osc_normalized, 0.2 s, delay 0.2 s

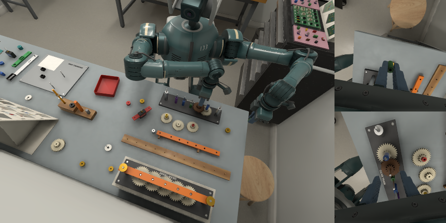R 319 74 110, 0 0 -100, 95 -30 0, 46. L 431 285 139, 0 0 -100, 96 -29 0, 13. Base. Camera 791 -119 785, -50 3 -86, -3 100 5

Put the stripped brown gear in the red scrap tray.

[-0.003, -0.003, -0.148, 0.000, 0.000, 0.000, 0.16, 0.000, 0.000, 0.000, 0.000, 0.000, 0.000, 0.99, 0.000, 0.000, 0.000]
